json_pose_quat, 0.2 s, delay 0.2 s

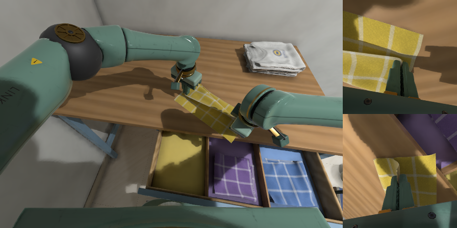R 410 -239 856, 35 -23 -91, -69 60 -41, 2. L 583 -66 822, 10 -11 -99, 65 76 -2, 2. Base. Head 0 57. Camera 172 0 1274, 54 0 -84, 0 -100 0
{"right": {"position": [0.410, -0.239, 0.856], "rotation": [0.111, -0.411, 0.886, -0.182], "gripper": 0.002}, "left": {"position": [0.583, -0.066, 0.822], "rotation": [0.065, 0.348, 0.935, -0.034], "gripper": 0.002}, "base": [0.000, 0.000, 0.000], "head": [-0.002, 0.996]}

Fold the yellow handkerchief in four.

{"right": {"position": [0.397, -0.235, 0.842], "rotation": [0.115, -0.411, 0.885, -0.188], "gripper": 0.000}, "left": {"position": [0.565, -0.053, 0.819], "rotation": [0.035, 0.348, 0.937, -0.020], "gripper": 0.000}}
